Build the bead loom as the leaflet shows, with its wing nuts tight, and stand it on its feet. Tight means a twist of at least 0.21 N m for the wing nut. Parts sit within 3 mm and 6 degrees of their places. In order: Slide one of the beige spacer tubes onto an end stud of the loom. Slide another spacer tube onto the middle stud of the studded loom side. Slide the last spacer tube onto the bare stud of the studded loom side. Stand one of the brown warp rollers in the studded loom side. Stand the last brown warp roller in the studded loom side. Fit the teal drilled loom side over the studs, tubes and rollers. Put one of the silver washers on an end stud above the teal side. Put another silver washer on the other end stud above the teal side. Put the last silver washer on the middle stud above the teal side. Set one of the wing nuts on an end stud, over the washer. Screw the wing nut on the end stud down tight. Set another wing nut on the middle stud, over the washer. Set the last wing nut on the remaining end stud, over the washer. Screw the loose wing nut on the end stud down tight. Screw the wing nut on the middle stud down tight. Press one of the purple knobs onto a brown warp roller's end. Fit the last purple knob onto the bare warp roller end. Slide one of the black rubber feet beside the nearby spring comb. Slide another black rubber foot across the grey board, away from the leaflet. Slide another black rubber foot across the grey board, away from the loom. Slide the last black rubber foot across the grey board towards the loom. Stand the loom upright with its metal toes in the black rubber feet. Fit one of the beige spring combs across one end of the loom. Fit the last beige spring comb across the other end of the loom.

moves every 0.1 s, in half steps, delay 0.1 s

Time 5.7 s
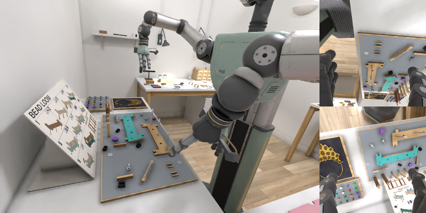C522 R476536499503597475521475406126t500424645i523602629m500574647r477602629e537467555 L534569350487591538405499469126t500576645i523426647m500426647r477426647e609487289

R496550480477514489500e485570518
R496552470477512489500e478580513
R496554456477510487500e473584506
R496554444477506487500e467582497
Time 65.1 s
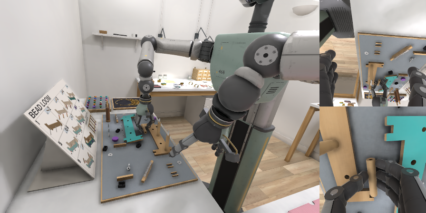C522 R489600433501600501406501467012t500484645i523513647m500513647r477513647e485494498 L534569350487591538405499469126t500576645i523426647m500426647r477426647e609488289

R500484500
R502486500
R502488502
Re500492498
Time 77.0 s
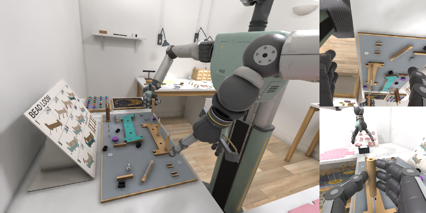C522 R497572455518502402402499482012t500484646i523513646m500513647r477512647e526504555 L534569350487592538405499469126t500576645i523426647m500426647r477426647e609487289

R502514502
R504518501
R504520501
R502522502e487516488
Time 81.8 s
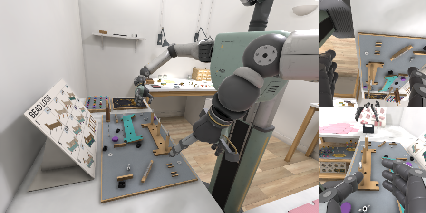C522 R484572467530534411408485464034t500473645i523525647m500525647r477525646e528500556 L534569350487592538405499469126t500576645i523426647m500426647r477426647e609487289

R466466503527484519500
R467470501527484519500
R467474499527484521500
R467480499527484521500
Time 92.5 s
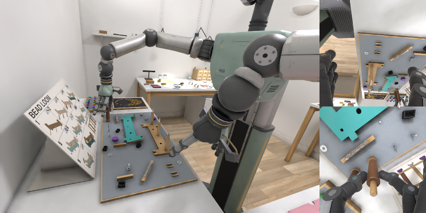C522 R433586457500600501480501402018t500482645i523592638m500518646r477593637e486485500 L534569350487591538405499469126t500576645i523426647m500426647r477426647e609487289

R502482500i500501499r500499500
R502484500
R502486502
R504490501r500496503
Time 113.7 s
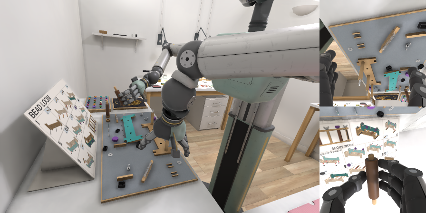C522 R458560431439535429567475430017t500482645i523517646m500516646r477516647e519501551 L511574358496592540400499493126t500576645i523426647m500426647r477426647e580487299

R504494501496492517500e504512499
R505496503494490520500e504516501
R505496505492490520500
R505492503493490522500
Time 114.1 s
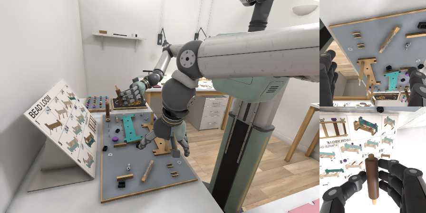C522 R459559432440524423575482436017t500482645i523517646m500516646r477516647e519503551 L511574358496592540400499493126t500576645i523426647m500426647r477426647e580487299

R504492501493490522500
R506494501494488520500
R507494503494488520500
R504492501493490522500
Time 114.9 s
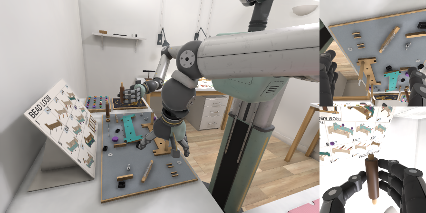C522 R460557432446502416584499446017t500482645i523517646m500516646r477516647e517507549 L511574358496592540400499493126t500576645i523426647m500426647r477426647e580487299

R531498493499518504500
R533498493498522502500e486528485
R533498493500524500500
R534500495500524500500
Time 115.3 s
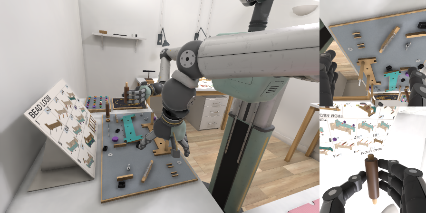C522 R466556431436500423576501436017t500482645i523516646m500516646r477516647e515511546 L511574358496592540400499493126t500576645i523426647m500426647r477426647e580487299

R533500493500524500500
R533500493500524500500e482566457
R533498491498524500500e491578457
R531500493498522500500e498582455
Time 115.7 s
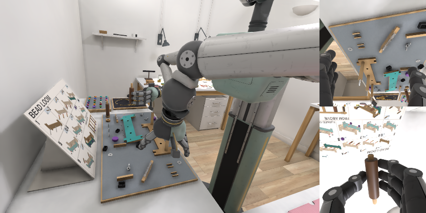C522 R472557430423500436564500423017t500482645i523516646m500516646r477516647e511521540 L511574358496592540400499493126t500576645i523426647m500426647r477426647e580487299

R531500493500522500500e519588463
R530500496500520502500e546596478
R531504499500518502500e567598489
R531510503500516500500e580594491
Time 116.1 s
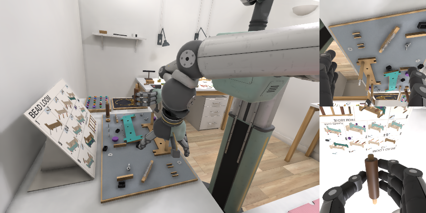C522 R479557429414500450550500414017t500482645i523516646m500516646r477516647e520545532 L511574358496591540400499493126t500576645i523426647m500426647r477426647e580487299

R535516511500516500500e587582493
R539524518500516502500e591570494
R542530526500516502500e593558496
R545534527500516502500e589546497
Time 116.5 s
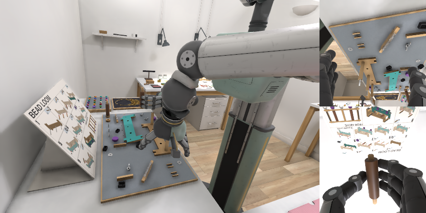C522 R487562433408500460540501408017t500482645i523516646m500516646r477516647e539560532 L511574358496591540400499493126t500576645i523426647m500426647r477426647e580487299

R544534525502514502500e585536494
R544536521502514502500e581528495
R536536517500510500500e572522494
R529536512500508500500e563514497
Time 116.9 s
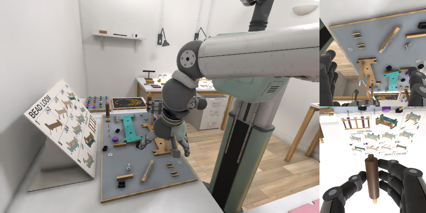C522 R495570438405500469531502405017t500482645i523516646m500516646r477516647e557566531 L511574358496591540400499493126t500576645i523426647m500426647r477426647e580487299

R523538509e553508499
R518538506e546502502
R518540506e544502503
R515540505e541502501
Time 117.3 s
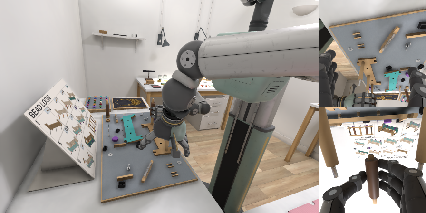C522 R499578439404500471529503404017t500482645i523516646m500516646r477516647e565567531 L511574358496591540400499493126t500576645i523426647m500426647r477426647e580487299

R513534503e540502497
R509530504e536500498
R507526503e528500496
R505524503e521502495
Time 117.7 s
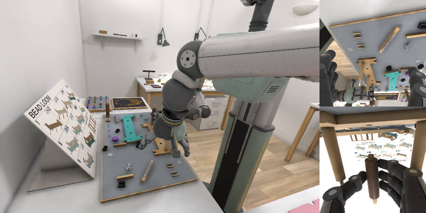C522 R501586440404500471529502404017t500482645i523516646m500516646r477516647e576567531 L511574358496591540400499493126t500576645i523426647m500426647r477426647e580487299

R504522501e519502494
R504522501e519502492
R504520501e519502494
R504518501e519502494
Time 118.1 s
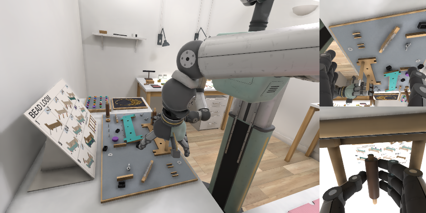C522 R502591440404500471529503404017t500482645i523516646m500516646r477516647e580568530 L511574358496591540400499493126t500576645i523426647m500426647r477426647e580487299

R504516501e517502494
R503512503e515500495
hold
hold
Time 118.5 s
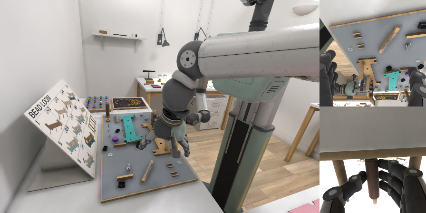C522 R502594441404500471529502404017t500482645i523516646m500516646r477516647e583568529 L511574358496591540400499493126t500576645i523426647m500426647r477426647e580487299

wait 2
R500500500
R500502498498500498500
R498502498
R498502500
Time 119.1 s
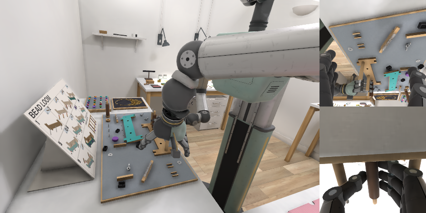C522 R502594440404501471529501404017t500482645i523516646m500516646r477516647e583568529 L511574358496591540400499493126t500576645i523426647m500426647r477426647e580487299

R500502502498500500500
hold
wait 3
R500500502
R500502502
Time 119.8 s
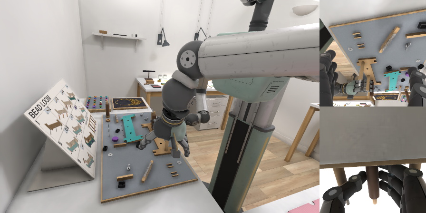C522 R501595440404500471529501404017t500482645i523516646m500516646r477516647e583568529 L511574358496591540400499493126t500576645i523426647m500426647r477426647e580487299

R500502502i500497499r500496498
R500502502
R500504502
R502504500
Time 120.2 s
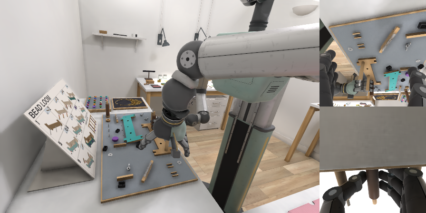C522 R501596441404500471529501404017t500482645i523516646m500516646r477516646e583568529 L511574358496591540400499493126t500576645i523426647m500426647r477426647e580487299

R502504500
R502504500
R502504502
R500504502
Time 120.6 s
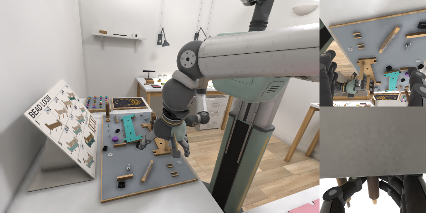C522 R501596440404500471529501404017t500482645i523516646m500516646r477516646e583569528 L511574358496591540400499493126t500576645i523426647m500426647r477426647e580487299

hold
hold
hold
Rt500504499i500498500m500498500r500498500
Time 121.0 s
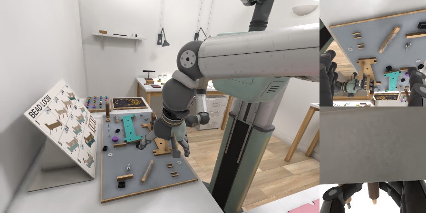C522 R501597440404500471529501404017t500482645i523516646m500516646r477516646e583569528 L511574358496591540400499493126t500576645i523426647m500426647r477426647e580487299

Rt500501500i500499500m500499500r500499500
Rt500499500i500501500m500501500r500501500
hold
Rt500499500i500501500m500501500r500501500
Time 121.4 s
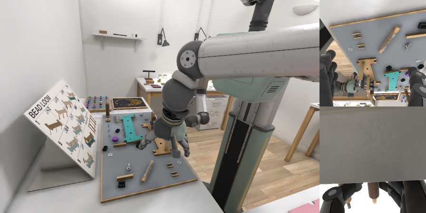C522 R501597440404500471529501404019t500480645i523518646m500517646r477517646e583569528 L511574358496591540400499493126t500576645i523426647m500426647r477426647e580487299

Rt500499500i500502500m500502500r500502500
Rt500494500i500505500m500505500r500505500
Rt500492499i500508500m500508500r500508500
hold
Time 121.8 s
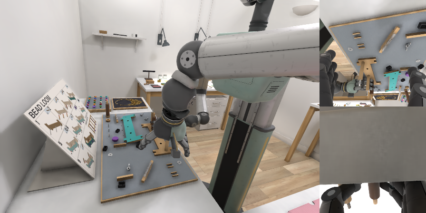C522 R501597440404500471529501404025t500478645i523521646m500520646r477520646e583569528 L511574358496591540400499493126t500576645i523426647m500426647r477426647e580487299

hold
Rt500498500
Rr500501500
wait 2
R502494502
R504486501
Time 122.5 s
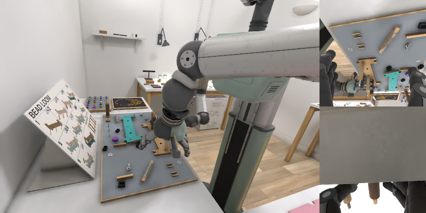C522 R501597440404500471529501404036t500472645i523526646m500526646r477526647e583568528 L511574358496591540400499493126t500576645i523426647m500426647r477426647e580487299

R504478501
R504470501
R502460502
R502454502
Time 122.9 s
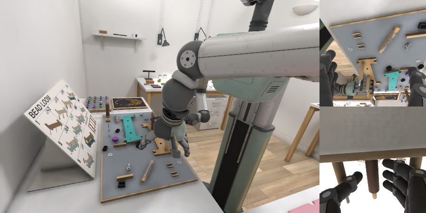C522 R502592440404500471529501404036t500472645i523526646m500526646r477526647e583567530 L511574358496591540400499493126t500576645i523426647m500426647r477426647e580487299

R502450502
R502446502
R502444502
R498444498
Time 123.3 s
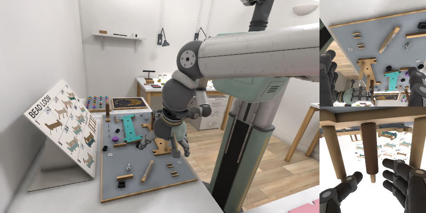C522 R502581441404501471529501404036t500472645i523526646m500526646r477526647e583565533 L511574358496591540400499493126t500576645i523426647m500426647r477426647e580487299

R490446494
R481446490
R468446486500498500500
R457444481500496500500e458514487
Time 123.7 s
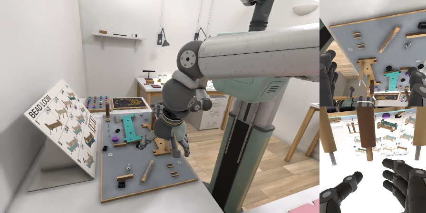C522 R499569439404501471529501404036t500472645i523526646m500526646r477526647e581567531 L511574358496591540400499493126t500576645i523426647m500426647r477426647e580487299

R452442476500490502500e439510495
R451442474500484502500
R466458483500486500500
R484478493498492500500
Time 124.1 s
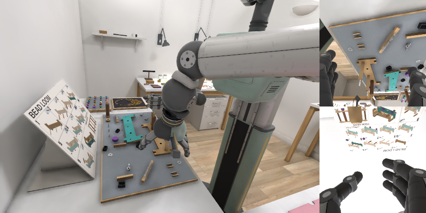C522 R489558434406500465535501406036t500472645i523526646m500526646r477526647e571568531 L511574358496591540400499493126t500576645i523426647m500426647r477426647e580487299

R493486497498494500500
R493488497500494500500e470490511
R491490496500494500500e459488509
R489490496e453486510
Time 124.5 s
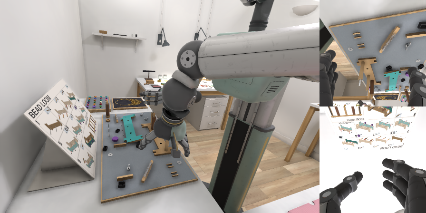C522 R486554432409500459541501409036t500472645i523526646m500526646r477526647e562565534 L511574358496591540400499493126t500576645i523426647m500426647r477426647e580487299

R493486487498494500500e423482505
R500482480496490499500e378470496
R494486491500494500500e355450493
R480490511502494502500e373424509
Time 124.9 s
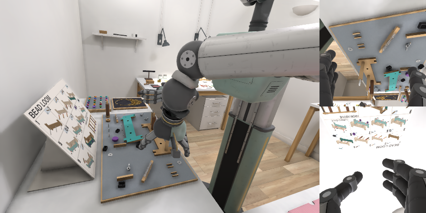C522 R484552429411499454546499411036t500472645i523526646m500526646r477526647e539558534 L511574358496592540400499493126t500576645i523426647m500426647r477426647e580487299

R465486516502486502500e418400545
R457482511500476500500e455384567
R457486511500470500500
R458492515502468500500
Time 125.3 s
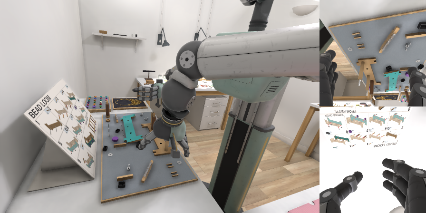C522 R476549431417499444556500417036t500472645i523526646m500526646r477526647e526534546 L511574358496592540400499493126t500576645i523426647m500426647r477426647e580487299

R454496516502466500500
R454498514500466500500
R456500514500468498500
R456498516502470498500
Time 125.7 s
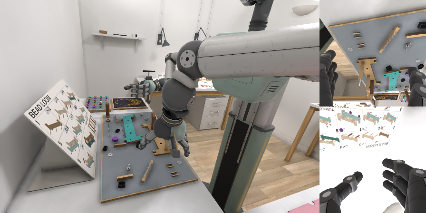C522 R466548434433499426574500433036t500472645i523526646m500526646r477526647e526512554 L511574358496592540400499493126t500576645i523426647m500426647r477426647e580487299

R460498515503474495500
R467498516502482491500
R477498515503496485500
R483500514506508480500
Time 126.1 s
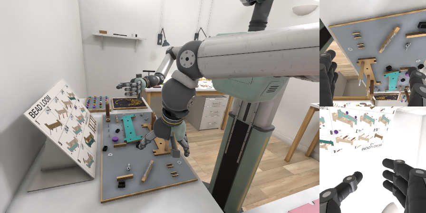C522 R458549437445502416584498445036t500472645i523526646m500526646r477526647e526506555 L511574358496592540400499493126t500576645i523426647m500426647r477426647e580487299

R488500513505516478500
R490500512507518476500
R488500513507518474500
R488500513507518476500
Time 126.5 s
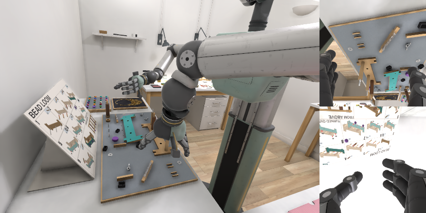C522 R454550441438517423575485436036t500472645i523526646m500526646r477526647e528500557 L511574358496592540400499493126t500576645i523426647m500426647r477426647e580487299

R488502513507518476500
R492500510506514480500
R497498507504508489500
hold
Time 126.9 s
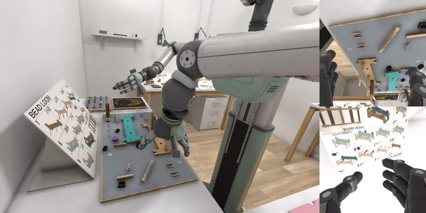C522 R451551444433530432564477427036t500472645i523526646m500526646r477526647e529497557 L511574358496592540400499493126t500576645i523426647m500426647r477426647e580487299

hold
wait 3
R503498497
hold
hold
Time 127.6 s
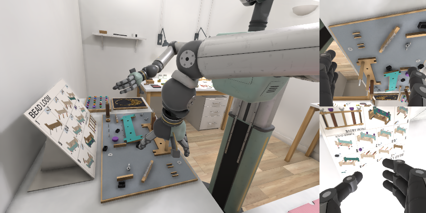C522 R451550443433531432564477427036t500472645i523526646m500526646r477526647e529497557 L511574358496592540400499493126t500576645i523426647m500426647r477426647e580487299

hold
R497500505502508491500
R490502510506516480500
R488502513507518474500
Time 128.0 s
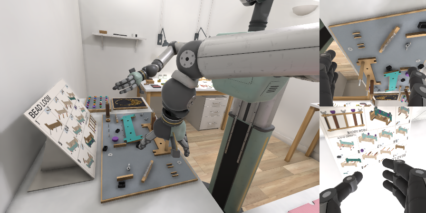C522 R450551445432537437558474423036t500472645i523526646m500526646r477526647e528497557 L511574358496592540400499493126t500576645i523426647m500426647r477426647e580487299

R487500513507518474500
R487502513507518476500
R489502515507518476500
R489502515507518474500
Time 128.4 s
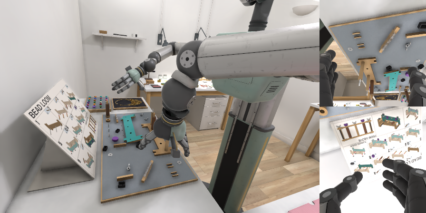C522 R447552448432552448542468415036t500472645i523526646m500526646r477526647e526498555 L511574358496592540400499493126t500576645i523426647m500426647r477426647e580487299

R489500515507518476500
R487500515509520476500
R487500513509520474500
R487502513507518474500
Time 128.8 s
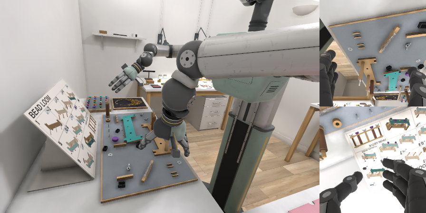C522 R444553451437566460523466409036t500472645i523526646m500526646r477526647e518505550 L511574358496592540400499493126t500576645i523426647m500426647r477426647e580487299

R487502513507518474500
R487502513509520474500
R487502513509520476500e448512448
R488504513507518476500e455500453
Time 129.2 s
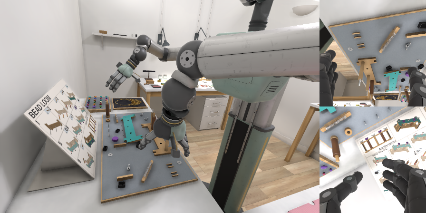C522 R441554454445578470506468406036t500472645i523526646m500526646r477526647e511509543 L511574358496592540400499493126t500576645i523426647m500426647r477426647e580487299

R488504513507518476500e460490458
R489506515507518476500e463468461
R485508518507518476500e468446468
R484512520507518474500e471442470
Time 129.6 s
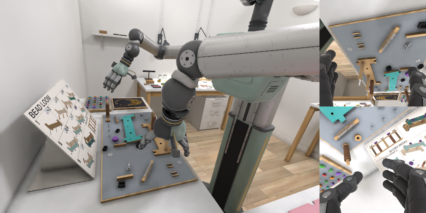C522 R438556458459589482485474405036t500472645i523526646m500526646r477526647e502503534 L511574358496592540400499493126t500576645i523426647m500426647r477426647e580487299

R484514522507518474500e472446465 Le497500503
R482516522509518476500e473456461
R482516520507518476500e474456457
R482518522507518476500e473460451
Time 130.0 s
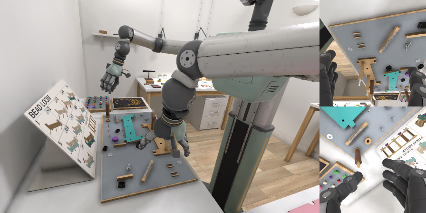C522 R435559463473596490470482406036t500472645i523526646m500526646r477526647e498494528 L511574358496592540400499493126t500576645i523426647m500426647r477426647e580486299

R480516523507518476500e474466448
R482516520507518476500e472466439
R484516522507518478500e474472436
R486516519506516480500e477482440
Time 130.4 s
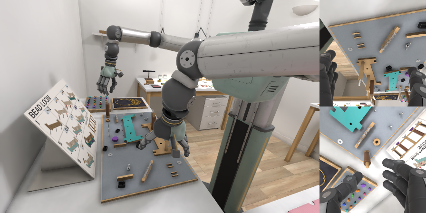C522 R430564468492600498454495412036t500472645i523526646m500526646r477526647e491485515 L511574358496592540400499493126t500576645i523426647m500426647r477426647e580486299

R489522517505512485500e480492447
R496528511502508491500e488498464
R501530506501504496500e493500477
R502530502e494500483
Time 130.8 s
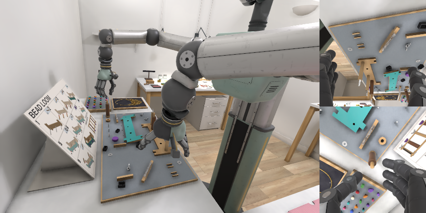C522 R428570471501600501448501415036t500472645i523526646m500526646r477526647e489483508 L511574358496592540400499493126t500576645i523426647m500426647r477426647e580486299

R503530497e495500487
R504526499
R502516502
R504508501
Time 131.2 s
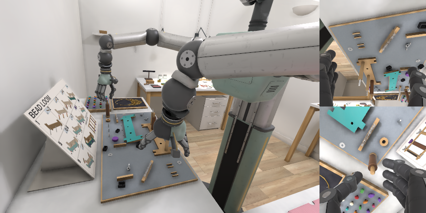C522 R428576471501600501448501415036t500472645i523526646m500526646r477526647e488484507 L511574358496592540400499493126t500576645i523426647m500426647r477426647e580486299

hold
hold
hold
R502504500
R502512500
